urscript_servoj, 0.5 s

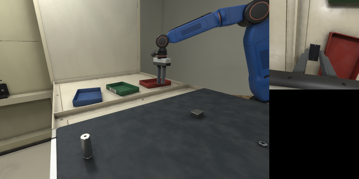R joints 90 14 96 0 69 -44, 266 -726 740, 0 0 -100, -72 -69 0, 34. Camera 1192 -684 970, -92 -24 -30, -25 97 -2
servoj([1.5789, 0.2435, 1.6838, 0.0016, 1.2125, -0.7760])
rq_move(187)

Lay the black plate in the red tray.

servoj([1.6763, 0.3001, 1.5786, 0.0049, 1.2623, -0.8248])
rq_move(191)
